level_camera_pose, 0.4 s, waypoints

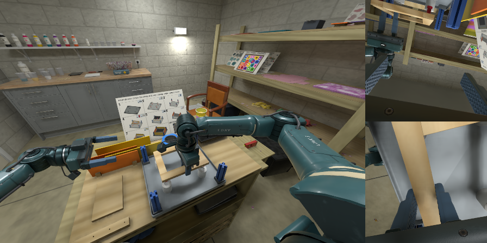R 13 423 307, 1 100 0, -40 0 92, 28. L -264 335 335, 91 14 38, -39 0 92, 110. Base. Head -23 33. Camera 535, 0 54 84, 100 0 0
R503606327501600500460500592028 L434584334591514538461500592110 B500500500 E500500

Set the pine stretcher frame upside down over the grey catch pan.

R503611327499600499460500591001
